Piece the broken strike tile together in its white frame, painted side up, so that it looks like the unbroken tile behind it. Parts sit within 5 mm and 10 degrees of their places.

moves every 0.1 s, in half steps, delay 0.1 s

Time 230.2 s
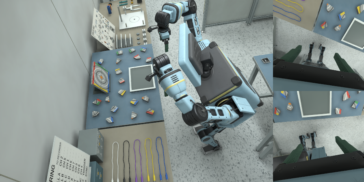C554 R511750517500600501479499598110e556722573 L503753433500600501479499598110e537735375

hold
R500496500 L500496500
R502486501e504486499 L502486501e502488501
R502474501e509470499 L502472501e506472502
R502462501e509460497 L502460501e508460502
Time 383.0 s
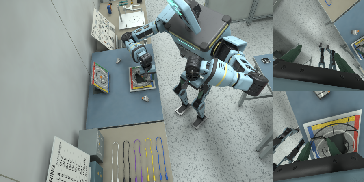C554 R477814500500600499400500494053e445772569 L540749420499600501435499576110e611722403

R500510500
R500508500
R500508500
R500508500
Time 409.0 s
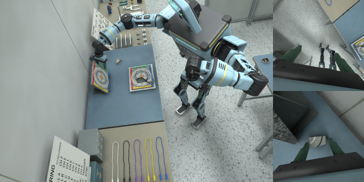C554 R378822548489597478411500546064e445755603 L540750420499600501435499576110e611722403

hold
hold
R499500502499500502460
R499500502499500502460
R500500500500500500460
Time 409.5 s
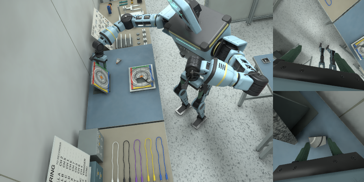C554 R378822548488597478411499546052e445755604 L540750420499600501435499576110e611722403

R500500500500500500490
R500492500500498500490
R502476501500498500490
R513460506500494500500
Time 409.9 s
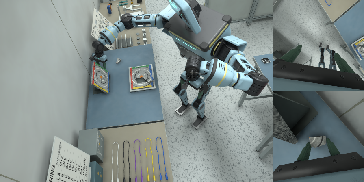C554 R378820548488597478411499545051e445754604 L540750420499600501435499576110e611722403

R530452518500484500500
R557458534501470498500
R585472551501454498500e541482586
R606486558498440499500e552486596
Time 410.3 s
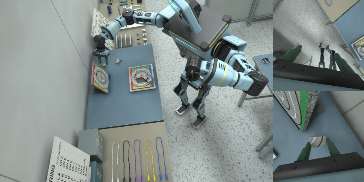C554 R387812553492597477404499529051e449751613 L540750420499600501435499576110e611722403

R617494555499432498500
R622498537501424498500
R626500513501418498500
R624502486501414498500
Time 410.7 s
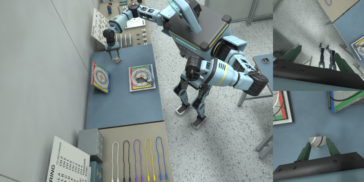C554 R416811563506597477405499469051e462749634 L540749420499600501435499576110e611722403

R619502459501410498500
R612500440501408498500
R605500430501408498500
R600502426501410498500e454504440
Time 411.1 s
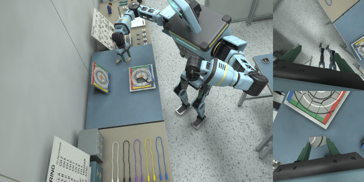C554 R441811551520597487447499415051e458750629 L540750420499600501435499576110e611722403

R598502427501412498500e449500426
R598498427500416500500e449498413
R598500425498420499500
R596502425499426498500
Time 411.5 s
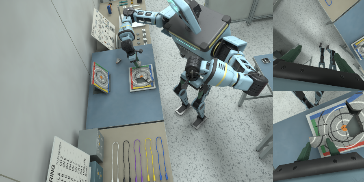C554 R460811537523597500502500400051e450750616 L540750420499600501435499576110e611722403

R596504427501432498500
R586504432500442500500
R572508443500456500500e486508395
R557510457499470498500e495506419
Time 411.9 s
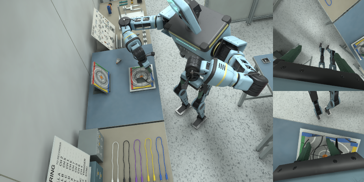C554 R482812520520597513552500415051e441753584 L540750420499600501435499576110e611722403

R540512471499482498500e498504445
R522510482498492499500
R509502492
R502498499500500500500
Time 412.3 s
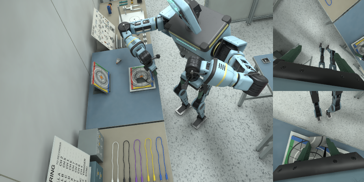C554 R487814516520597513559499419051e441753576 L540750420499600501435499576110e611722403

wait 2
R500500500
R503502497500498500500
R506502495500496500500
R506500494
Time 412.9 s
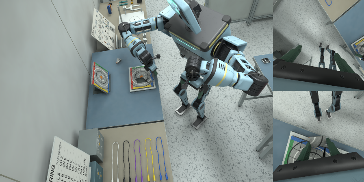C554 R488814515520597514560499420051e441754575 L540750420499600501435499576110e611722403

R506500494500498500500
R506500495500496500500
R506500495
R506498494500498500500
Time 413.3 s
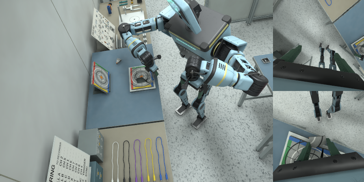C554 R489814514519597514562499421051e441754573 L540750420499600501435499576110e611722403

R508498494500498500500
R508500494500498500500
R506500495500496500500
R506500495
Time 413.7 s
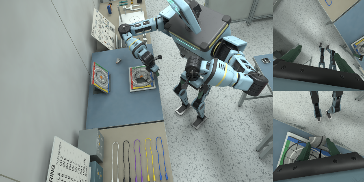C554 R491814513519597515563499423051e441754570 L540750420499600501435499576110e611722403

R506500494500498500500
R506500494500498500500
R506498495500496500500
R506498495
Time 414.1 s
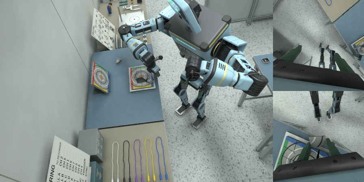C554 R492814512519597515565500424051e442754568 L540750420499600501435499576110e611722403

R506500494500498500500
R508500494500498500500
R508500494500496500500
R506500495
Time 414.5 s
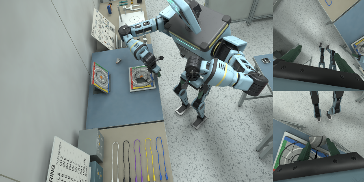C554 R494814511518597516567500425051e442754566 L540750420499600501435499576110e611722403

R506500495500498500500
R506500495500498500500
R506500494500496500500
R508498494
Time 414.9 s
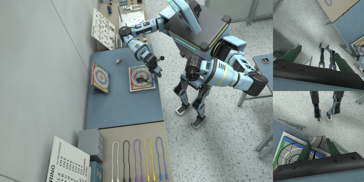C554 R495814510518597516568500427051e442755564 L540750420499600501435499576110e611722403

R508498494500498500500
R506500495500498500500
R506500495500496500500
R506500494
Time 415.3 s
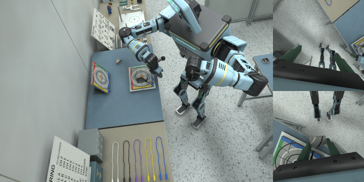C554 R496814508517597517570500428051e443755561 L540750420499600501435499576110e611722403

R506500494500498500500
R506500495500498500500
R506502495500496500500
R506504495
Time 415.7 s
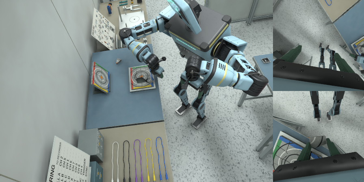C554 R498814507517597517571500430051e443755559 L540750420499600501435499576110e611722403

R506506495500498500500
R503508497
R500508500
R499506502
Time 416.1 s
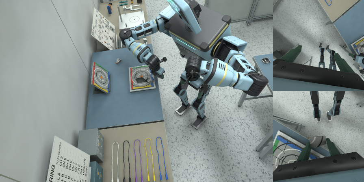C554 R499816506517597517572500431051e444756558 L540750420499600501435499576110e611722403

R500506500
R502508501
R500508500
R500506500500498500500
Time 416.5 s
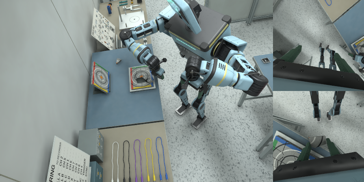C554 R499817506517597517572500431051e444757558 L540750420499600501435499576110e611722403

hold
hold
R499500498500500500510
R499500498500500500508
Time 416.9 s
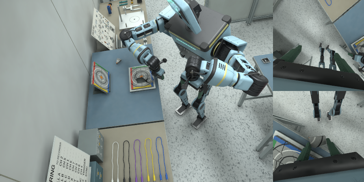C554 R499818506517597517573500432052e444757558 L540750420499600501435499576110e611722403

R500498500
R499490502
R496478501
R477472501498496501500e495474515
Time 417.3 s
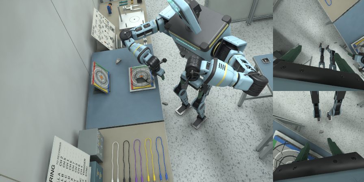C554 R498817506517597517573500432059e444756558 L540750420499600501435499576110e611722403

R451472504497494503500
R424480508494492506500
R405490511491488508500
R395494510489484509500
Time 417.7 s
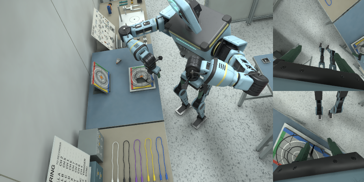C554 R488812507513598515576500435059e442752565 L540750420499600501435499576110e611722403

R395498510486484510500
R395502510486484510500
R395504508486484510500e500494554
R408506507489488507500e502494542
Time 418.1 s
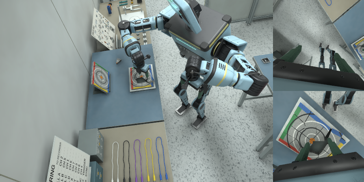C554 R465811509505600507583499444059e441751579 L540750420499600501435499576110e611722403

R424506508492490506500
R444506504494494505500
R461508503497496503500
R479504502
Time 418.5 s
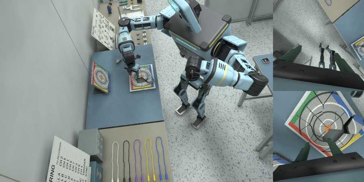C554 R447813511500600500587500451059e442751587 L540750420499600501435499576110e611722403

hold
hold
hold
hold
R500494500
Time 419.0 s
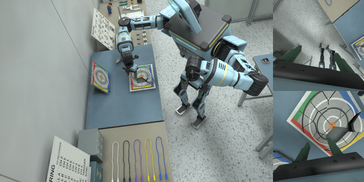C554 R445813511500600500588500452059e442751587 L540750420499600501435499576110e611722403

R500486500
hold
hold
R500500500
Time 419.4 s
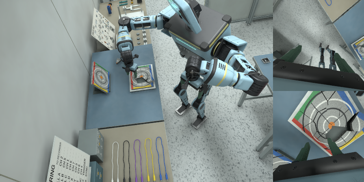C554 R445811511500600499588500452059e442750587 L540750420499600501435499576110e611722403

hold
hold
B499500493
B498501482
B497502468
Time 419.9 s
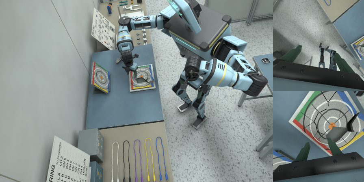C554 R445811513500600500587500450059e442750588 L538750420499600501436499577110e610722403

B495502457
B494503447
B493503438
B493504431
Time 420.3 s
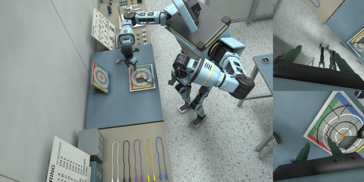C554 R445811536500600500577500437059e456750612 L522750429500600501450499587110e588722400

B492504428
B492504426
B492504427
B493504430
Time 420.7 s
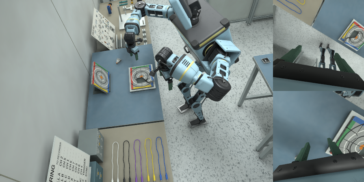C554 R452811566500600500561500421059e479750638 L502750445500600501471499596110e561722401

B493503436
B494503442
B495503452
B496502463
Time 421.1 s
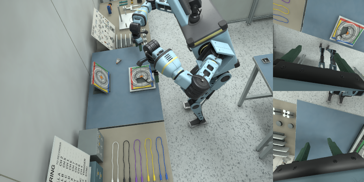C554 R462811589499600500546500411059e501750654 L490749461500600501489499599110e539722407

B497501476
B499500489
hold
hold
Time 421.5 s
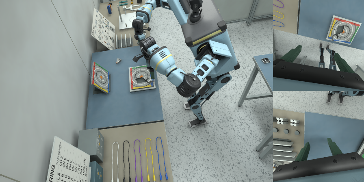C554 R465811594499600500542500409059e507750658 L487749465500600501493499600110e534722409

hold
hold
hold
hold
R496500486500506500493
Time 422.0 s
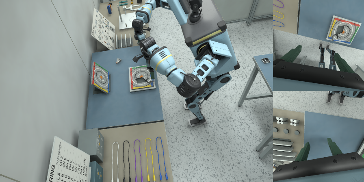C554 R465811594500600500542500409059e507750658 L487750465500600501493499600110e534722409

R490500470500516500500
R485500454500530500500
R479500439500546500500
R473500425500564500500
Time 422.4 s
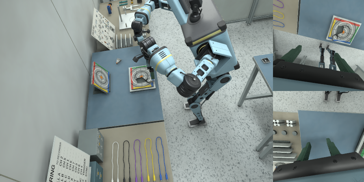C554 R462811586500600500525500403052e501751650 L487750465500600501493499600110e534722409

R471500416500578500500e455500428
R473500417500584500500e460498427
R474500421499584502500e465500429
R475500423499584502500
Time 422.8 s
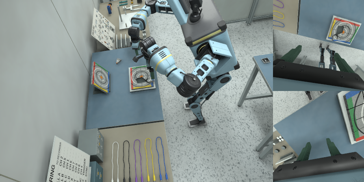C554 R456811568500600500467500406052e492751634 L487750465500600501493499600110e534722409

R473498423499586502500
R473502418500586500500
R471504416500582500500
R474506421500570500500e486502416
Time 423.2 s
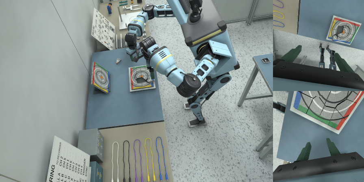C554 R450811551500600500417500445052e486753615 L487750465500600501493499600110e534721409

R479508433499554502500e491500426
R484506451499536502500e496502446
R489506467500520500500
R495504484500508500500
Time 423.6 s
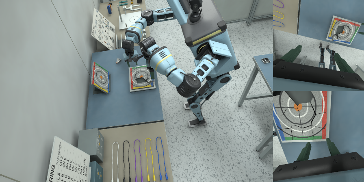C554 R446813538500600500402500478052e485753602 L487750465500600501493499600110e534722409

hold
hold
hold
R498498499500490500506
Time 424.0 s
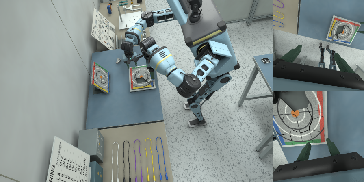C554 R445813536500600500402500480052e485753601 L487749465500600501493499600110e534722409

R498494499500480500500
R500490500500466500500
R500490500500452500500
R498488499498438499500
